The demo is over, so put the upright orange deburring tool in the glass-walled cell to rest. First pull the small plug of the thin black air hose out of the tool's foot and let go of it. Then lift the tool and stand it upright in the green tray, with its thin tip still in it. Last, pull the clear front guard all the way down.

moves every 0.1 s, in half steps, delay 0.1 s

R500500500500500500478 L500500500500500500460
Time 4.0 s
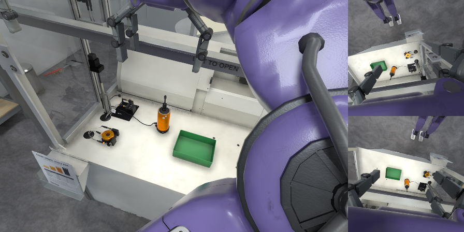C545 R499544332500600500404499529128e527524264 L403545355500600500404500529128e340524317

R500514500506500507500 L505520493498500495460
R499536497514502519500 L514550482496500485460
R495556496521504533500 L527578472491498476500
R489568495526506542500 L543592466486496468460
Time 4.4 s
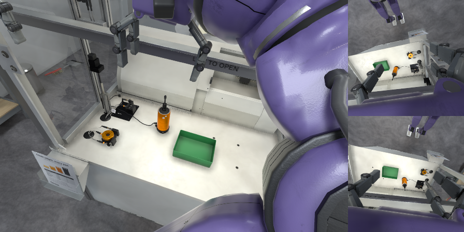C545 R498551332487599509406485529124e536530258 L406555352510599497405510528106e333529317

R481574498528510547500 L556598465483494464460
R473576502527512549500 L565596465480494461460
R469574506525514548500 L573592466479490458460
R465574511523516547500 L579586469477484457464
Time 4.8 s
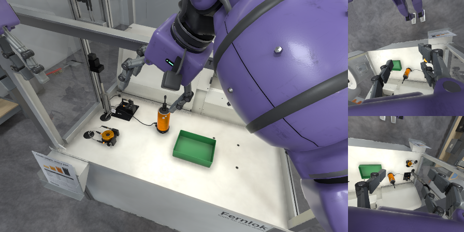C545 R493568333457585530420449531106e550549243 L420576345537592485410540519057e323541320

R464572517521520548500 L583582475472480458500
R467572525518522549500 L586578483470474454500
R474574535517526547500 L585572495469466456500e484536513
R479576543515530546500 L579566510470462459500e493530517
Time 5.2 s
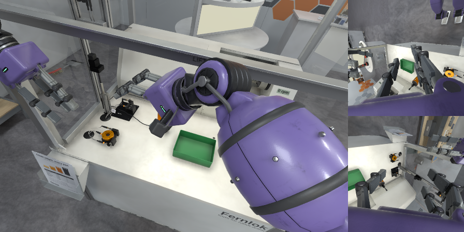C545 R486584338439561550448421533106e555563231 L439593341567571478426567492040e319549323

R492578549511534544500 L568564525473458462500e498530521
R505580554507536540500 L557566540470452468500
R517582557503538534500 L544570556471448472500
R527584558498540530500 L534574567473446477500
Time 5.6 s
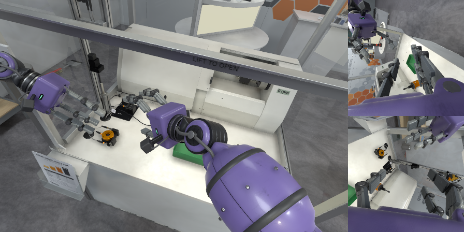C545 R486601350440540569483409537106e557567230 L451607349587549492453576455040e320556329

R537584555495540526500 L520582574473446482500
R542584553494538524500 L512588579473446486500
R544584554493538521500e506502561 L505596580472448488500
R548586555494538519500e506508568 L499598578472450490500e521566546
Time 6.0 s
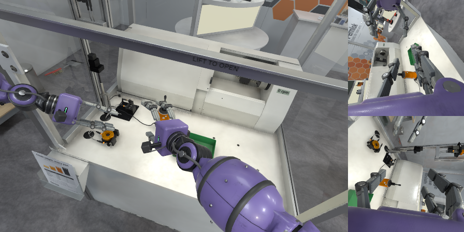C545 R494618361454533583512410542106e558567241 L455626365590540518485567428040e325565339

R550590556491538520500e504512578 L498602575469452491500e526572546
R544584556492538523500 L500604572469452491500e533574545
R538582558493538525500 L506604568465454489500e534584543
R532582562494540530500 L512604564461456485500e534594538
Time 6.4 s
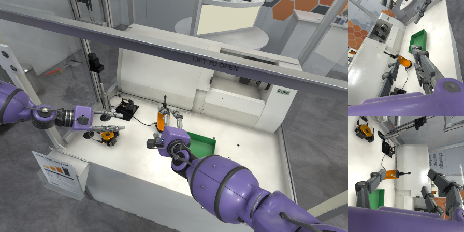C545 R503637374473531591539417540106e558571258 L455648380583540539517547414040e331582348

R524578565497540533500 L517598562457460479500e532600531
R514568565499538537500 L525584559456464475500e530600522
R503562560500538539500 L527574553456466470500e528600512
R496550555502536540500 L529560549455468468500e524596504
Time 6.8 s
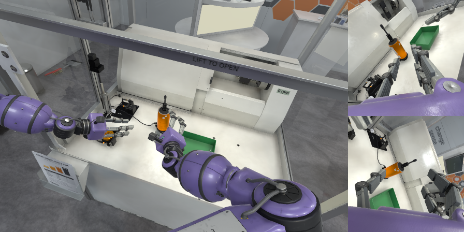C545 R507652387492528596570433526106e555582279 L460667393578540547547512412040e337603353

R491544551503534543500 L526550550454472465500
R488540547505532544500 L524542552455474463500
R485534544505532544500 L518530554455476463500
R483532539504532545500 L512524553456478461500
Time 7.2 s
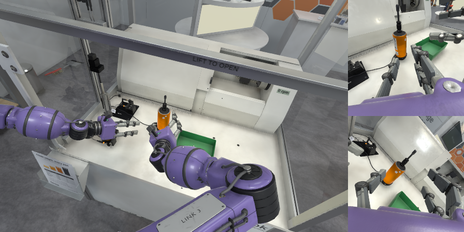C545 R504660398507525597591459504106e550595292 L465676404579536549560469426040e341622352

R482528531506530546500 L504520556456478459500
R482528527507530544500 L493518556456480459500
R485524524506526537500 L489512552461482464500
R488518517504520530500 L486510542471486470500
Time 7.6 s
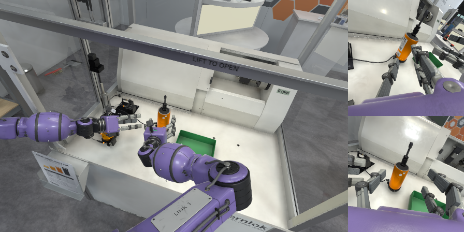C545 R501666404520525595598491482106e544607300 L465680415581529551555432451040e343637347

R493508510503512519500 L489506526482492481500
R497504501501506507500 L494504508492496492500
hold
R497502501
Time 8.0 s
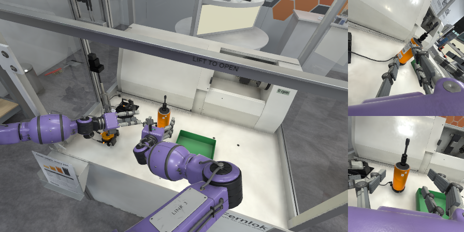C545 R500668405523526594597500476106e542610301 L463680418582526551550424459040e343641345

hold
hold
R499504502 L500504500
R497522501497498501500e513554484 L501524498497500501500e498514504
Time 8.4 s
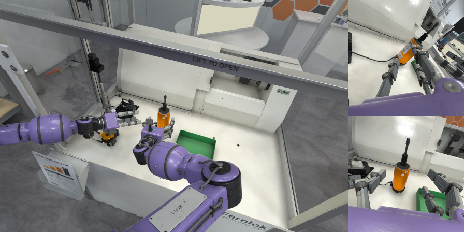C545 R500668405523526594597500476106e542610301 L463681419582526552550424459040e343642345

R498538499e523610466 L501540498e494528513
R503538497e523626462 L498538499e490530518
R502500505504500500500e513598464 L501500507503500497500e489512515
R499482506e504560471 L499482513e496496509
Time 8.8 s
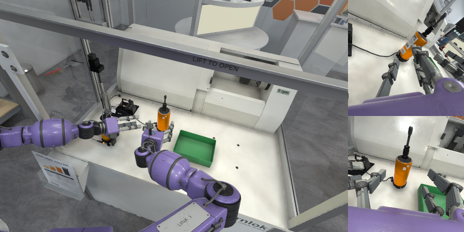C545 R500674404522527594597500477106e547633294 L464688417582527551550423460040e342647347

R497492507503500499500 L496480515504500500500
R499502508 L494486519
hold
hold
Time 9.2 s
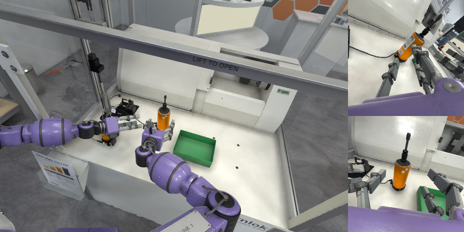C545 R500672404523526594597500477106e546636292 L464685416582526551550424459040e342646348

R499518528 L495502522500490500500
R503528554 L498508525499482502500
R504536571 L506518516497478501500
R510536572 L509518508497476503500
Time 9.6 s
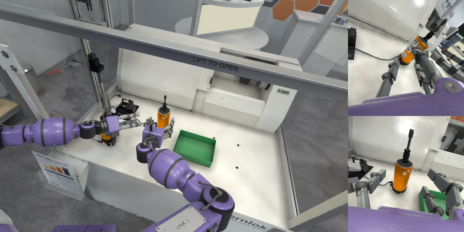C545 R501677415523526594597500477106e542638297 L464687421576527559555424465040e344648348

R515528572 L511514509498478504500
R513524575 L506516516499482502500
R512524579 L502520516499488502500
R512522577 L500514515500494500500
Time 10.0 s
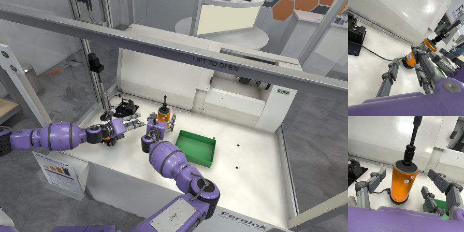C545 R504683431523526594597500477106e533641306 L466691423567529568560425474040e350651348

R514516569 L502510512
R515516561 L501510509500498500500
R511512550 L501510509
R508510536 L500510511500498500500
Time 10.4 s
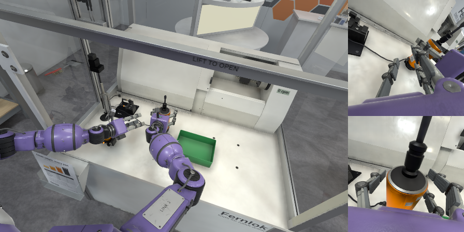C545 R507686445522526594597500477106e524643314 L466693425566529570561425474040e352653348

R507506525 L499508508500498500500
R505502518 L499504506
hold
R499500502 L500502500
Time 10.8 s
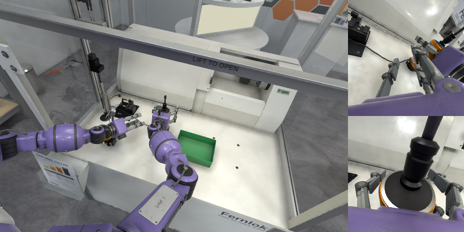C545 R508687449522526594597500477106e520643316 L466694427565529570561425475040e353654347

hold
hold
R500500500500500500460
R500500500500500500460
R500500500500500500460
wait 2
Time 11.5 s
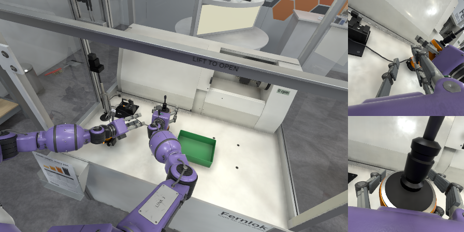C545 R507687449522526594597500477099e520643316 L466694427565529570561425475040e353654347

R500500500500500500460
R500500500500500500460
R502500501500500500460
R502500501500500500490
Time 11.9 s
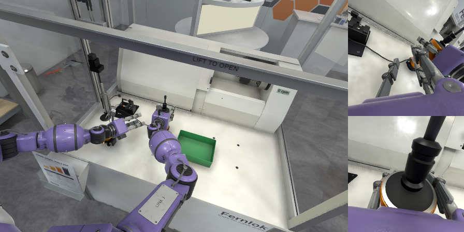C545 R507687449522526594597500477064e520643316 L466694427565529570561425475040e353654347

R501500498500500500490
R498500499499500502490
hold
R498500499499500502500
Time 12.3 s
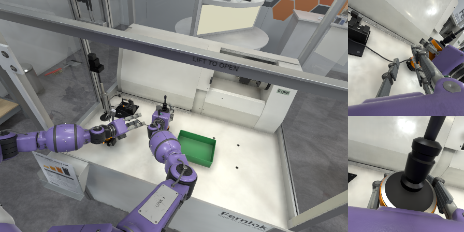C545 R508687449523525594597500477054e520643316 L466694427565529570561425475040e353654347

hold
hold
hold
hold
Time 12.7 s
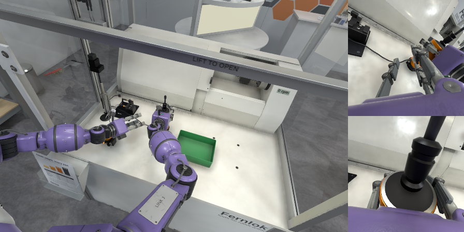C545 R508687449523525594597500477049e520643316 L466694427565529570561425475040e353654347

R496500500499492502500 L506504501500502500500
R491500501499484502500 L513506501500504500500
R491500501499478502500 L518510499500506500500
R488500502499474502500 L518512499500508500500
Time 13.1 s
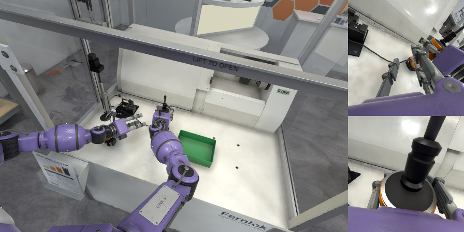C545 R506687449513525596599500487048e522642315 L468696427567529568560425473040e355655348

R488500502499472502500 L518514499500508500500
R487500501499472502500 L520512500500508500500
R485500500499472502500 L522512499500508500500
R485500500499472502500 L520512500500506500500
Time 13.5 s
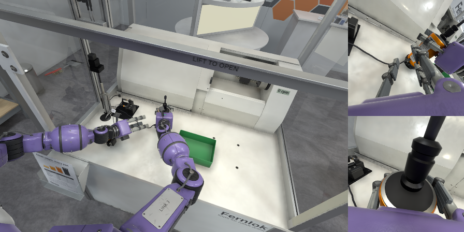C545 R503687449493525596600500507048e525643312 L473698427571529564558425469040e358656348

R486500498499472502500 L520514500500506500500
R486500498497472501500 L520512498500508500500
R488500497498472499500 L520512500500508500500
R488500497500474500500 L520512500500508500500
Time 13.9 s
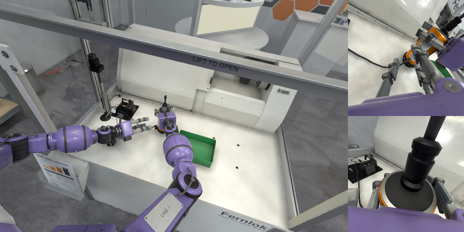C545 R500687449473525593596499528048e522649310 L477701427574529560557425466040e362658348

R490504498497476501500 L520512498500508500500
R491508496497482501500 L518512499500508500500
R493512497498490499500 L515512500500506500500
R496516498 L511510500500504500500
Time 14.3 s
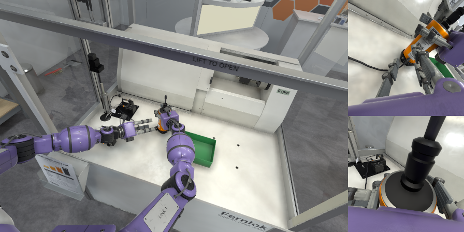C545 R499687448460525588591499541048e519650312 L481704426578529556554425463040e367659348

hold
R498516499
hold
hold
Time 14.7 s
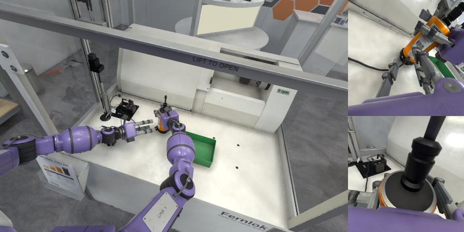C545 R499687448460526588591499541048e518649313 L482705426578529555554425463040e368660347

hold
hold
L502498505
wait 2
L501500503
hold
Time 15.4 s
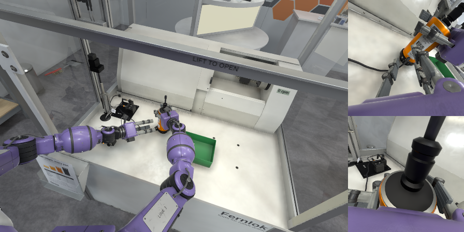C545 R499687448460526588591499541048e518650313 L482704427578529555554425463040e368659348

hold
L507502505500500500480
L512504507
L517506512497500501500
L519508512
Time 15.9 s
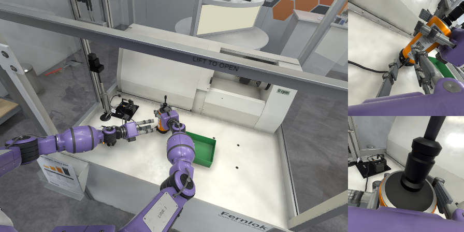C545 R499687448460526588591499541048e518650313 L484705428578529555554425463024e371659348

L519506511
L514508508
L513506510
L510504511500498500500
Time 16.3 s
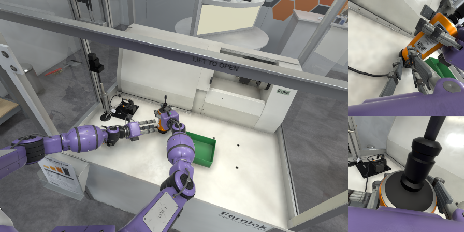C545 R499687448460526588591499541048e518650313 L488706430578530555554424463020e376660348

L509504508
L508504508
hold
hold
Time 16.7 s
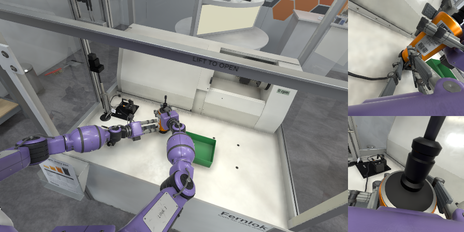C545 R499687448460525588591499541048e518650313 L489707431578530555555425464020e379660348

hold
hold
hold
L500504500
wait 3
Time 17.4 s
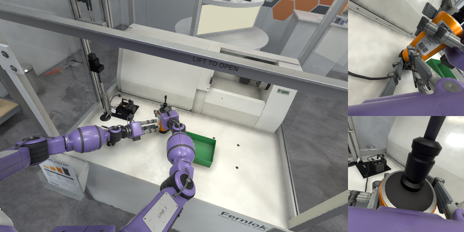C545 R499687448460526588591499542048e518650313 L489707431578530555555425464020e379660348

L499502502500500500480
hold
hold
hold
L501502503
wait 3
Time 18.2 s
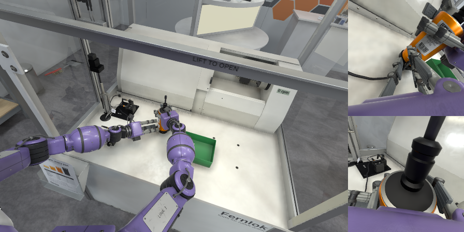C545 R499687448460526588591499542048e518650313 L489707431578530555555425464011e379660348

hold
hold
hold
hold
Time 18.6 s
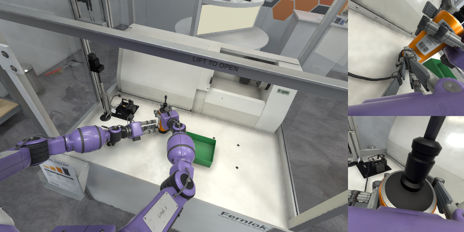C545 R499687448459525588591500542048e518650313 L489707431578529555554424463004e379661348

R494522498499502497500 L501480503
R491526496500500496500 L503460503
R490530493502500494500 L505442504
R493532491506502492500 L510428507
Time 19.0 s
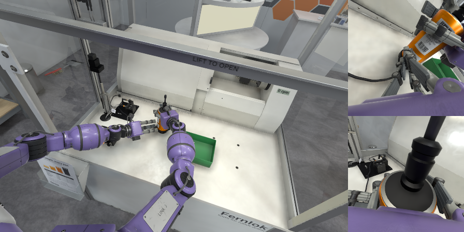C545 R497687449458527586590503543048e519648314 L488706431577534555557426465003e376655352

R495534487 L515428504
hold
hold
hold
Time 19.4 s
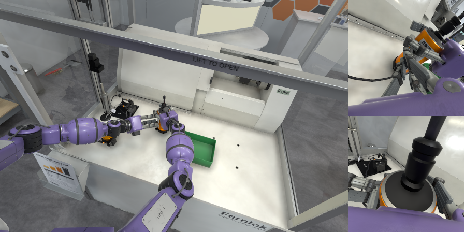C545 R498687448459526588590496543048e517649313 L489696431578530556555425463002e374651354

hold
hold
hold
R493532495 L492504499500494500500
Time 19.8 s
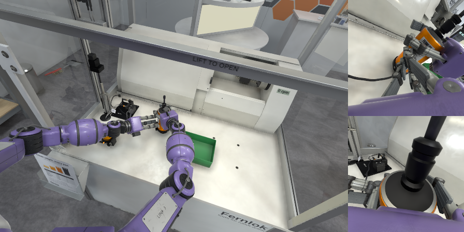C545 R498687448459526588590497543048e518649313 L489697431578529556555425463002e374652353

L479506493500488500500
R496528494501502503500 L469512491497484503500
R498526495500502504500 L468516493494484504500
R499524497 L474528495492484508500
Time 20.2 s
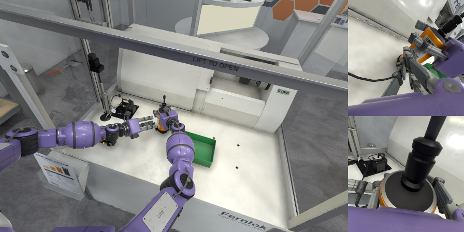C545 R498687448459526588590497543048e518649313 L483699428571532563559425471002e369652353

R499522497 L480538496491486511500
R501520498498502504500 L486538496489488510500
R501518498 L486538498489488510500
R500516500499504502500 L488532497492490509500
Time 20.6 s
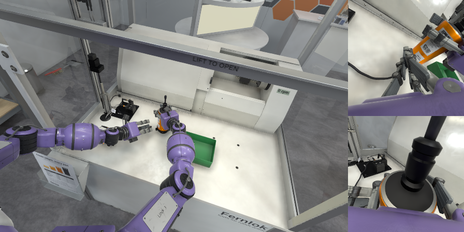C545 R498687448459526588590499543048e518649313 L479707427562541567567428483002e370651354

L491526496492494508500
L496514500
hold
R498516499
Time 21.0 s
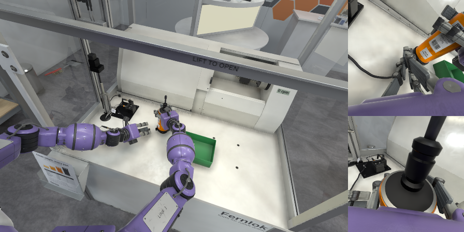C545 R499687448460526588591499542048e518650313 L478710427558546567570430487002e371649355

hold
L500504500500498500530
hold
hold
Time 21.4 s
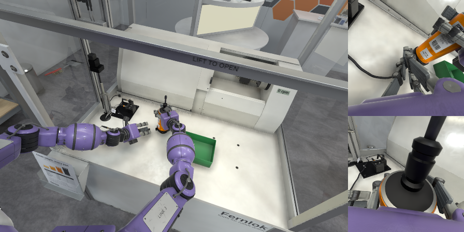C545 R499687448460525588591499541048e518650313 L478710427558546568570430487002e371650354

L501502503
hold
hold
hold
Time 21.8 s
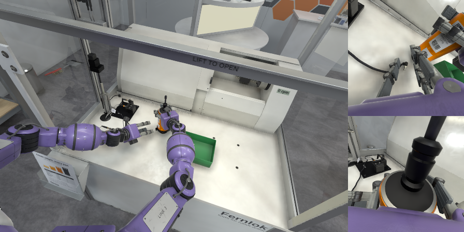C545 R499687448460525588591499541048e518650313 L478710427558545568570430487036e371650354

hold
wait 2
R498504499 L499496497
R498490499 L496488494
R500468500 L494480489500498500500
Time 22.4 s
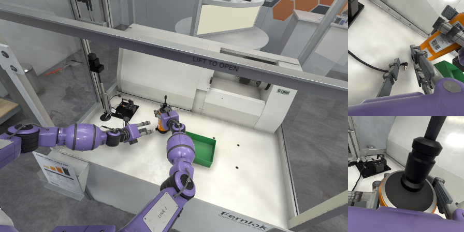C545 R499687448460525588591499541048e520650312 L478709426558546568570430487036e370649355

R503444499 L492476483500496500500
R509422495 L491474481500496500500
R514420487 L492478479500496500500
R523422482 L491480475500496500500
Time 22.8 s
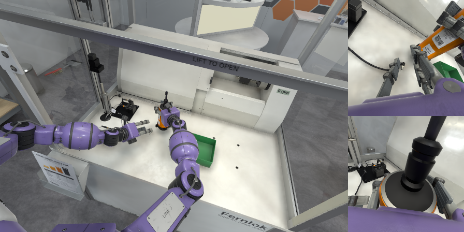C545 R500675447461524589591500541048e529642309 L477703423556545569570430489036e366647355

R534426477496502498500 L494478469
R549440467496508498500 L494478463501500498500e481494498
R562458457498516499500 L495478456503500497500e480498496
R574480449498520499500 L498480449503502497500
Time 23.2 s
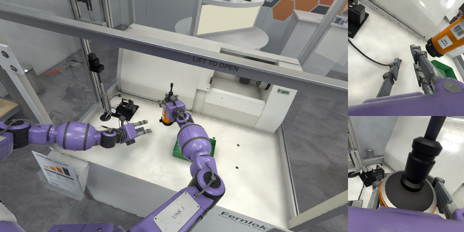C545 R508661442465525590593500536048e542628302 L475698416556544570570429489036e362645355

R579496447496522498500 L500480450504502495500
R584502447496522498500 L499480452504502495500
R581502448496524498500 L498480449503502497500
R581502448496524498500 L498478449505502498500
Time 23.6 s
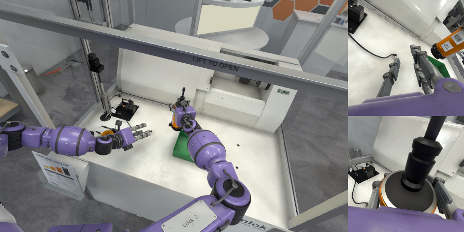C545 R525660430481524595598500520048e552618291 L475693406558541571568428486036e357647353

R582500446498524499500 L499480447506502496500
R584504447498524499500 L500480450504504495500
R579502449496524500500 L499480452504504495500
R567500457496520500500 L498484460
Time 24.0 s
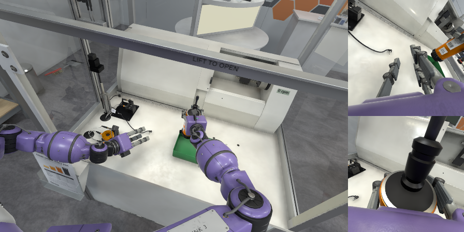C545 R543661419499524597600500501048e558611282 L475688395560537571565427482036e354650351

R548498469496516498500 L499488467503502499500
R526500485 L501494483
R511498496 L500500496501500498500
R500498500
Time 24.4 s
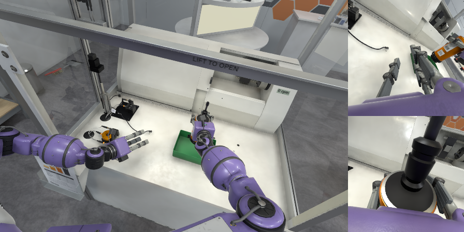C545 R552661413508524597600499492048e559609278 L475686389561535571565426480036e354651350

hold
R498496499496500500500 L499500497
hold
R499498497496500500500 L499500497
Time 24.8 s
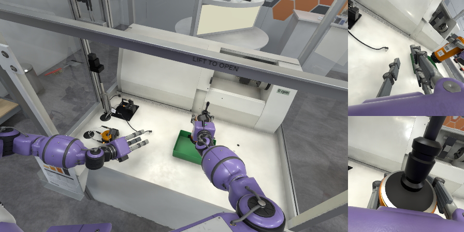C545 R552661413508524597600499492048e559609279 L475686389561534571564426480036e354651350

L498500495
R501496498496500500500
hold
hold
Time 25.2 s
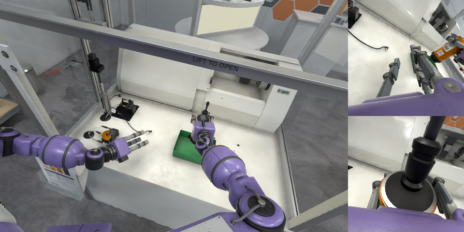C545 R552662413508525596600499492048e559608279 L475686389562534571564426480036e354651350

R499496497
R499504497
R499522497
R498542499
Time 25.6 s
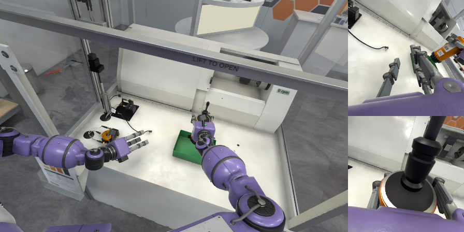C545 R552664413508525596600499492048e559610279 L475686389561534571564426480036e354651350

R501558498
R499564497
R500564496
R499552497
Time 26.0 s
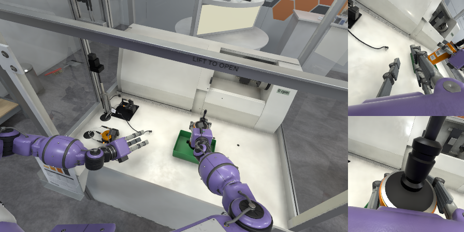C545 R552678413508525597600499492048e557622280 L475686389561535571564426480036e354651350

R499536497
R499522497e495514507
R500516496e496508505
R499514497e497506507
